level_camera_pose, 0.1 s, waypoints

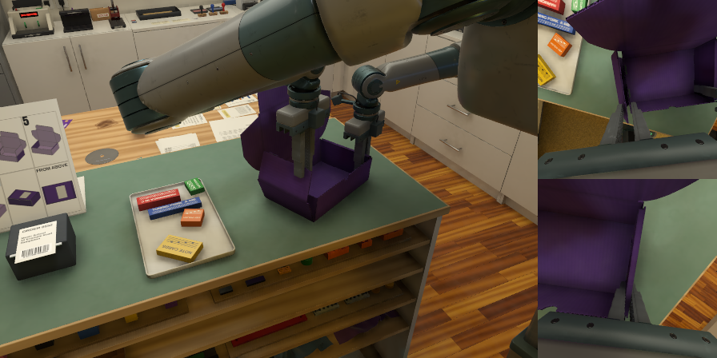R 239 637 1006, 0 100 0, 68 0 73, 9. L 64 519 827, 0 100 0, 68 0 74, 18. Base. Camera 662, -2 55 84, 100 3 0
R560659501500600500568500573009 L516630457500600500568500574018 B500500500

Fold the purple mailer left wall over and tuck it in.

R560660501500600499568501573000 L514625454500600500568500574018
